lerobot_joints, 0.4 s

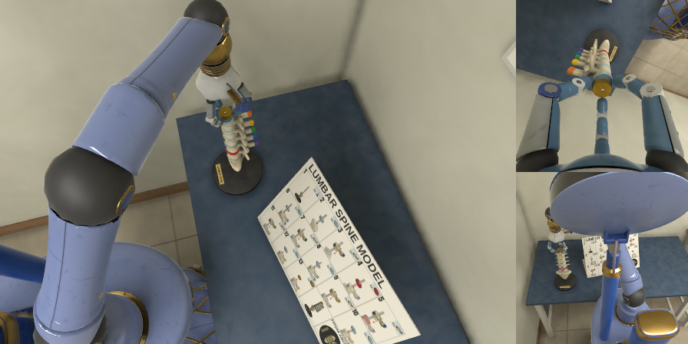R joints -30 31 27 75 -14 77 -114, 410 381 336, 0 0 -100, -99 16 0, 37, tips 0 -27 147, 23 13 147, -23 14 147. Torso joints 512. Base. Camera 389 -92 1001, 8 41 -91, 97 -25 -3
{"j1.pos": -30.2, "j2.pos": 31.0, "j3.pos": 26.8, "j4.pos": 75.0, "j5.pos": -13.7, "j6.pos": 77.3, "j7.pos": -114.0, "grip.pos": 26, "thumb_x.pos": 0.0, "thumb_y.pos": -26.6, "thumb_z.pos": 146.6, "index_x.pos": 23.1, "index_y.pos": 12.9, "index_z.pos": 146.7, "middle_x.pos": -22.8, "middle_y.pos": 13.6, "middle_z.pos": 146.8, "t1.pos": 512.1, "forward.pos": 0.0, "left.pos": 0.0, "turn_left.pos": 0.0}

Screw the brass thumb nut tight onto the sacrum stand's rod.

{"j1.pos": -26.3, "j2.pos": 32.2, "j3.pos": 33.4, "j4.pos": 75.0, "j5.pos": -17.5, "j6.pos": 78.0, "j7.pos": -143.4, "grip.pos": 7, "thumb_x.pos": 0.0, "thumb_y.pos": -17.3, "thumb_z.pos": 144.9, "index_x.pos": 12.9, "index_y.pos": 7.7, "index_z.pos": 144.0, "middle_x.pos": -13.1, "middle_y.pos": 7.5, "middle_z.pos": 144.1, "t1.pos": 512.1, "forward.pos": 0.0, "left.pos": 0.0, "turn_left.pos": 0.0}
